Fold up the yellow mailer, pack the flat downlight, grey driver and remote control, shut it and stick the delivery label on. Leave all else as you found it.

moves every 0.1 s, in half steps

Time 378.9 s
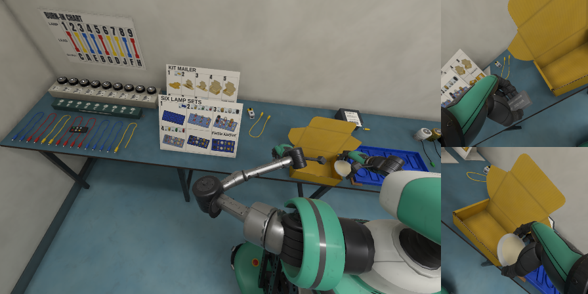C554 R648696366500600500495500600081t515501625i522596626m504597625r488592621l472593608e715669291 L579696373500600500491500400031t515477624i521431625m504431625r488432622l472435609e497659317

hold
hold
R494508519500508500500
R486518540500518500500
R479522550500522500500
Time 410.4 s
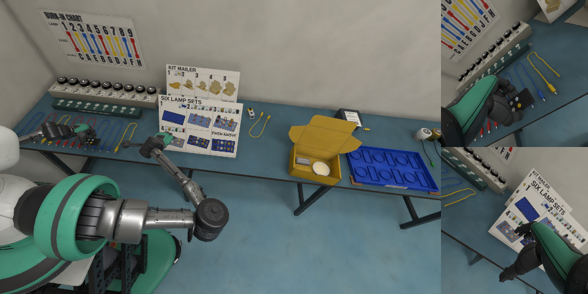C554 R443696385500600508506492599096t515490624i521603625m504603625r487604621l472602603e499650293 L345713406500600500489500401035t515479625i521429625m504429626r488433621l473433610e269665337

B500462500
B500459500
B500457500
B500454501
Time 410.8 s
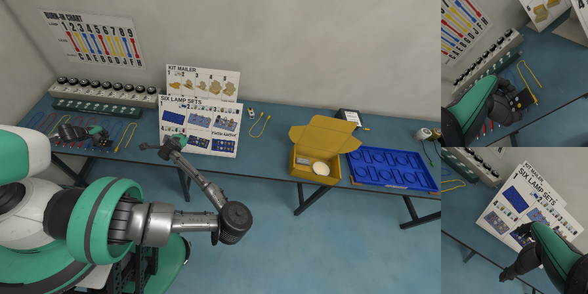C554 R457696384500600508506492599096t515490624i521603625m504603625r487604621l472602603e516650291 L360713404500600500489500401035t515479625i521429625m504429626r488433621l473433610e286665336

B500452501
B500449500
B500447500
B500445500
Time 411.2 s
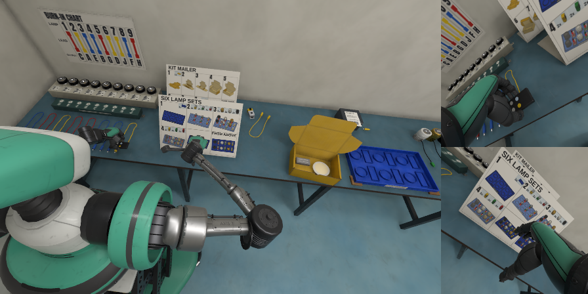C554 R481696381500600508506492600096t515490624i521603625m504603625r487604621l472602603e538650289 L383713402500600500490500401035t515479625i521429625m504429626r488433621l473433610e307665333

B500443500
B500441500
B500440500
B500439500
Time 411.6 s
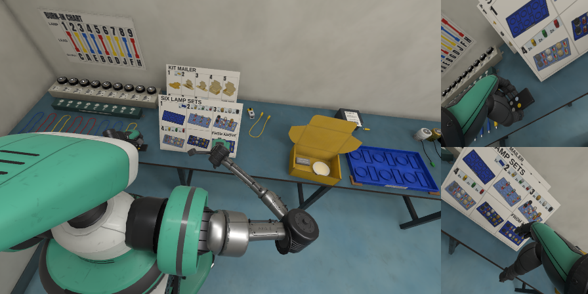C554 R506696378500600508506492600096t515490624i521603625m504603625r487604621l472602603e562650287 L408713399500600500490500401035t515479625i521429625m504429626r488433621l473433610e332665331

B500438500
B500437500
B500436500
B500435501
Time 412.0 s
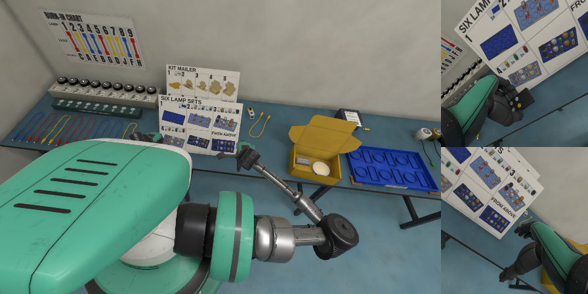C554 R532696376500600508506492600096t515490624i521603625m504603625r487604621l472602603e589650284 L435713396500600500490500401035t515479625i521429625m504429626r488433621l473433610e358665328

B500435501
B500435500
B500435500
B500436500
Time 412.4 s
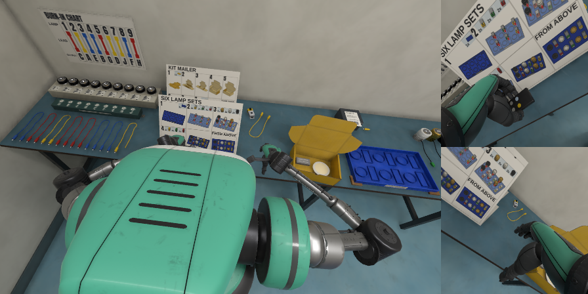C554 R560696373500600508506492600096t515490624i521603625m504603625r487604621l472602603e616650281 L462713393500600500490500401035t515479625i521429625m504429626r488433621l473433610e386665325

B500437500
Lt502483496r500499501 B500437500
B500437500
B500439500
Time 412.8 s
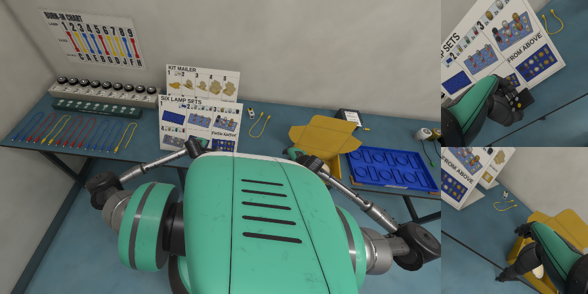C554 R586696370500600508505492600096t515490624i521603625m504603625r487604621l472602603e643650278 L489713391500600500490500401035t515479625i521429625m504429626r488432622l473433610e412665322

B500440500
B500441500
Lt501483496r500501500 B500443501
B500446501
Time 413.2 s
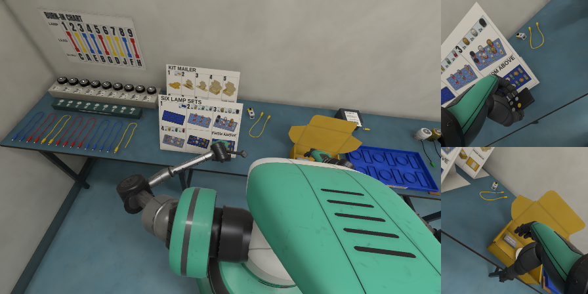C554 R608697368500600508505492600096t515490624i521603625m504603625r487604621l472602603e668650276 L511713388499600500490500401035t516479625i521429625m504429626r488432622l473433610e437665319

B500447500
B500449500
B500451500
B500454500
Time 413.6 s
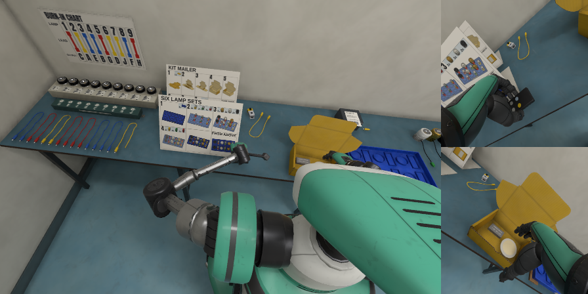C554 R633697365500600508505492600096t515490624i521603625m504603625r487604621l472602603e689650274 L535713386499600500490500401035t516479625i521429625m504429626r488433622l473433610e459665317

B501457500
B501460500
B500462500
B499465500
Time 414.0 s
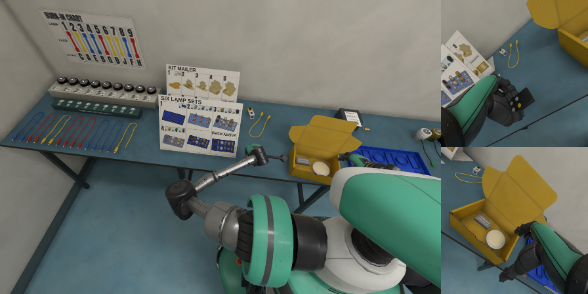C554 R650697364500600508505492600096t515490624i521603625m504603625r487604621l472602603e707650272 L552713384499600500490500401035t516479625i521429625m504429626r488433622l473433610e476665315

B500468500
B500472500
B500475500
B500478500
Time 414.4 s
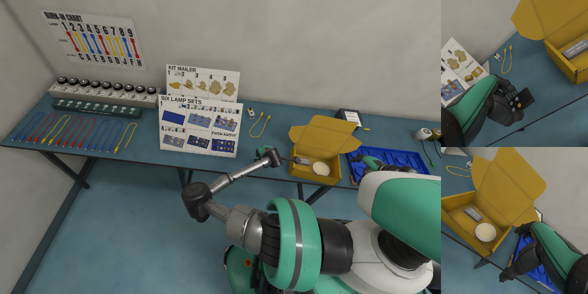C554 R662697362500600508505492600096t515490624i521603625m504603625r487604621l472602603e719650271 L565713383499600500490500401035t516479625i521429625m504429626r488433622l473433610e488665314

Lt500483496 B500481500
B500485500
B500489500
B500493500
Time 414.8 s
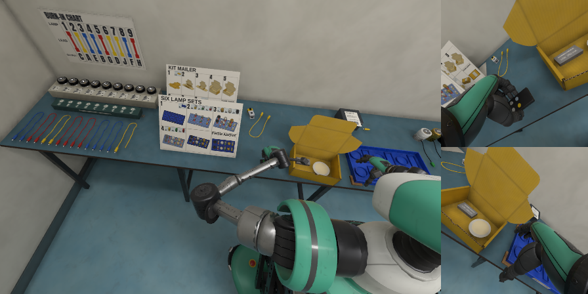C554 R669697361500600508505492600096t515490624i521603625m504603625r487604621l472602603e726650270 L572713382499600500490500401035t515479625i521429625m504429626r488433622l473433610e495665313

B500496500
hold
hold
hold
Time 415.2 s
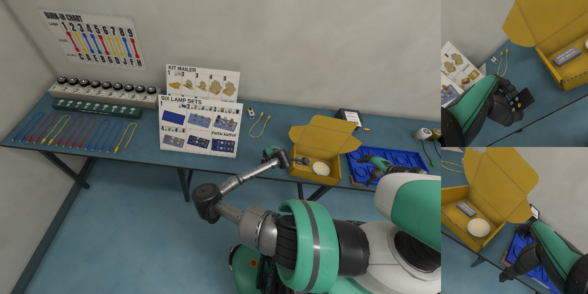C554 R670697361500600508505492600096t515490624i521603625m504603625r487604621l472602603e727650270 L572713382500600500490500401035t515479625i521429625m504429626r488433622l473433610e496665313

L521480512498502500500
L545462524496506500500
L557454528496506500500
L557460524496506500500
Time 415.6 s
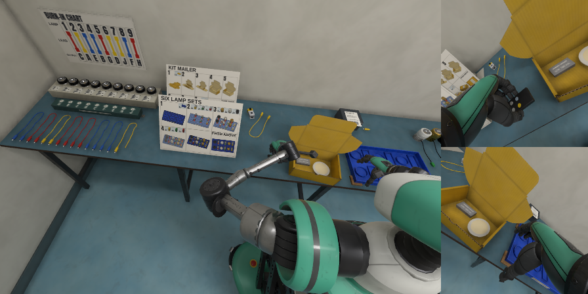C554 R670697361500600508505492600096t515490624i521603625m504603625r487604621l472602603e727650270 L581706386499600497487497401035t515479625i521429625m504429626r488433622l473433610e502667319

L564474512494506501500
L572488499494504501500
L576494494496502500500
L576494496496502500500
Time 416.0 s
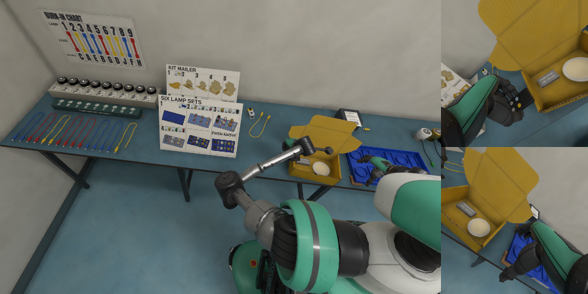C554 R670696361500600508505492600096t515490624i521603625m504603625r487604621l472602603e727650270 L596703386499600493484493402035t515479624i521429625m504429626r488433622l473433610e515669327

L576496498496502500500e566502534
L576500496494502501500
L570512495494504501500t499483496
L563524492494504501500
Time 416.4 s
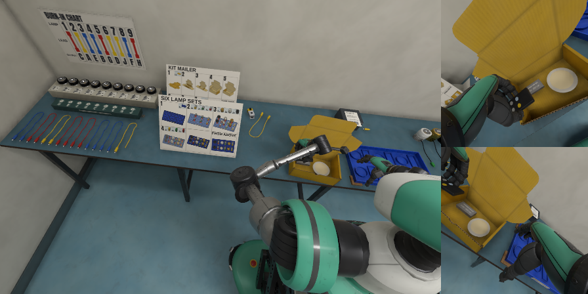C554 R670697361500600508505492600096t515490624i521603625m504603625r487604621l472602603e727650270 L612705386498599489482489402035t515479624i521429625m504429626r488432622l473433610e529670333

L557538488494502501500
L553542489494502501500
L533528493496502500500
L512510497
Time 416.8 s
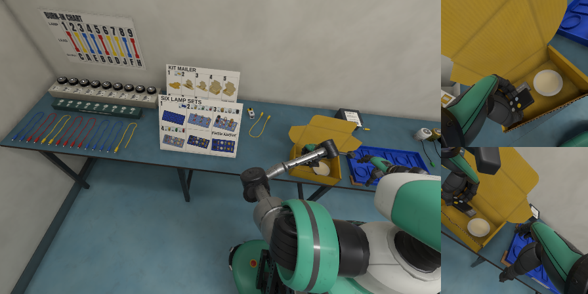C554 R670697361500600508505492600096t515490624i521603625m504603625r487604621l472602603e727650270 L621712384497599485480485403035t514479624i521429625m504429626r488432622l473433610e539672334

hold
hold
hold
hold
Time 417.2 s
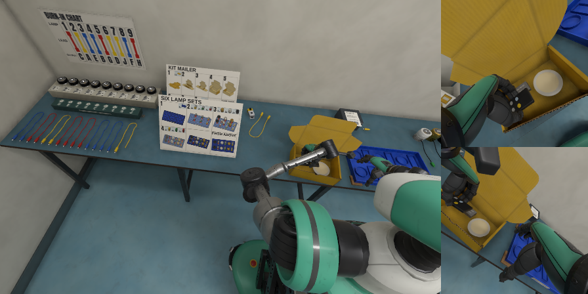C554 R670696361500600508505492600096t515490624i521603625m504603625r487604621l472602603e727650270 L621712383497599485480485403035t514479624i521429625m504429626r488432622l473433610e538673334

L500516498
L498532498498500500500
L496542496t502483496
L498540496
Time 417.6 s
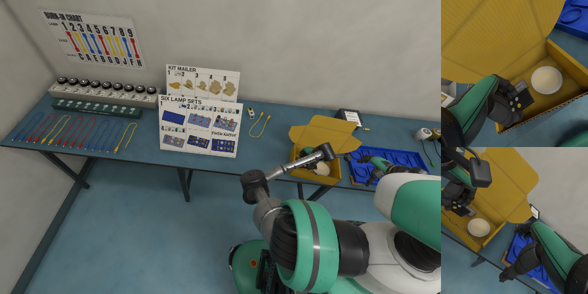C554 R670697361500600508505492600096t515490624i521603625m504603625r487604621l472602603e727650270 L620718383497599484480484403035t515479624i521429625m504429626r488433622l473433610e538674332

L497538494
L499530494e498504496
L500530496
L498528498
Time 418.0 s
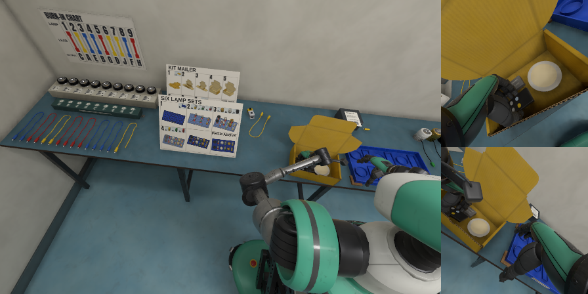C554 R670696361500600508505492600096t515490624i521603625m504603625r487604621l472602603e727650270 L620726382497599484480484403035t515479624i521429625m504429626r488433622l473433610e538676331

L498518498
hold
L500500500
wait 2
L500502500
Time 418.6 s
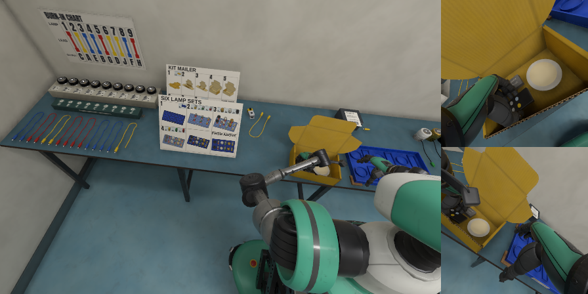C554 R670697361500600508505492600096t515490624i521603625m504603625r487604621l472602603e727650270 L620727382497599484480484403035t515479624i521429625m504429626r488433622l473433610e538677330

L500508500
L500510500
L500510500
L500510500
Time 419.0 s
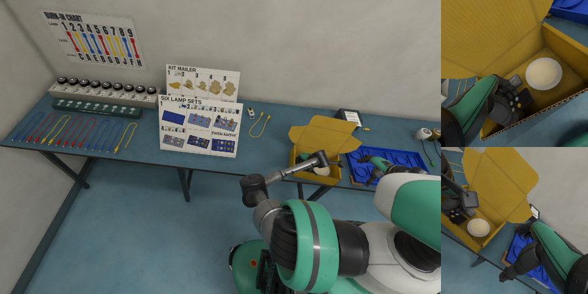C554 R670697361500600508505492600096t515490624i521603625m504603625r487604621l472602603e727650270 L620729382497599484480484403035t515479624i521429625m504429625r488433622l473433610e538677330

L500512500
L500500500
hold
hold
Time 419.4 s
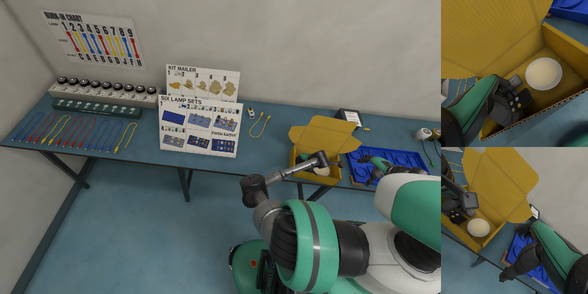C554 R670697361500600508505492600096t515490624i521603625m504603625r487604621l472602603e727650270 L620729382497599485480484403035t515479624i521429625m504429625r488433622l473433610e538677330

hold
hold
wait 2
L500502498500500502500
L500504498
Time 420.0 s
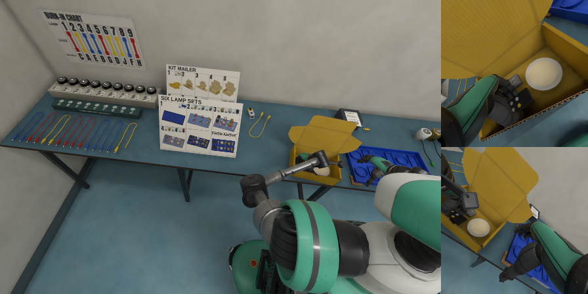C554 R670696361500600508505492600096t515490624i521603625m504603625r487604621l472602603e727650270 L620729382496599485480484403035t515479624i521429625m504429625r488433622l473433610e538677330

L500506498
L500508498
L500512498
L500514498
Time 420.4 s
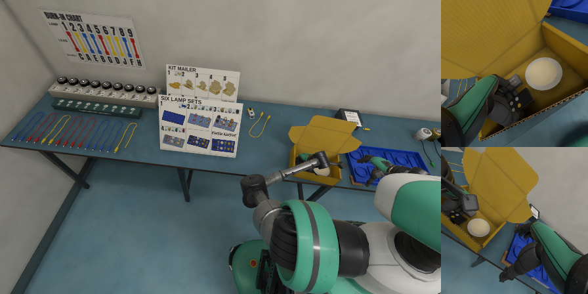C554 R670696361500600508505492600096t515490624i521603625m504603625r487604621l472602603e727650270 L620730382496599486480485403035t515479624i521429625m504430625r488433622l473433610e539677330

L500500500498500500500
hold
hold
hold
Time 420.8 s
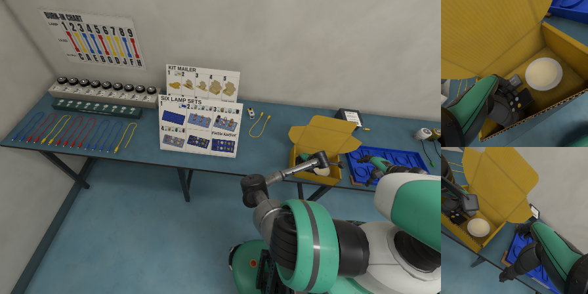C554 R670697361500600508505492600096t515490624i521603625m504603625r487604621l472602603e727650270 L620730382496599485481485403035t515479624i521429625m504430625r488433622l473433610e539677330

hold
hold
L500500498
L499500494
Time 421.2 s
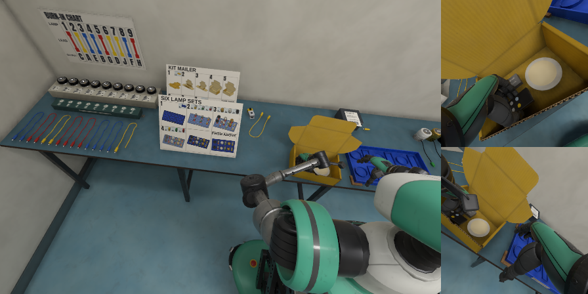C554 R670697361500600508505492600096t515490624i521603625m504603625r487604621l472602603e727650270 L620729382496599485481485403035t515479624i521429625m504429625r488433622l473433610e539677330

L497500492t500483497m501506499r499501500
L497502494
L500504498
L500508498
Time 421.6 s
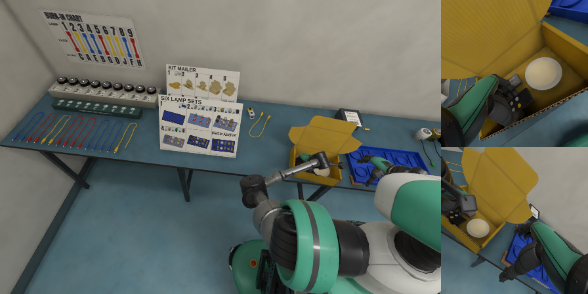C554 R670696361500600508505492600096t515490624i521603625m504603625r487604621l472602603e727650270 L620730381496599485481485403035t515479625i521429625m504429626r487433622l473433610e538678329

L500510498
L500500500500500500500
hold
hold
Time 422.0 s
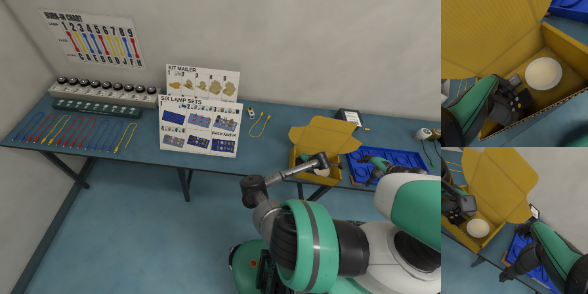C554 R670697361500600508505492600096t515490624i521603625m504603625r487604621l472602603e727650270 L620730381496599486481485403035t515479625i521429625m504429626r487433622l473433610e538678329

hold
Lt500483496r501502499
hold
L500500500498500500500t500485496i500509498m500505498
L500500498t500494499i500504499m500502499r500501500
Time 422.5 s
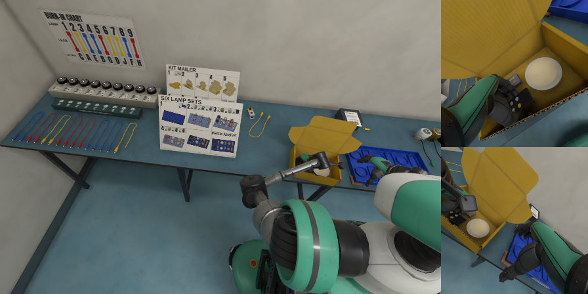C554 R670696361500600508505492600096t515490624i521603625m504603625r487604621l472602603e727650270 L620730381496599485481484403035t515479625i521429625m504429626r488434621l473433610e538678329

Lt500501500i500499500m500499500r499499500
Lt500501500m500499500r499498500l500499500
Lt500502500i500498500m500498500r500497500l500497500
Lt500502500i500498500m500498500r500497500l500496500
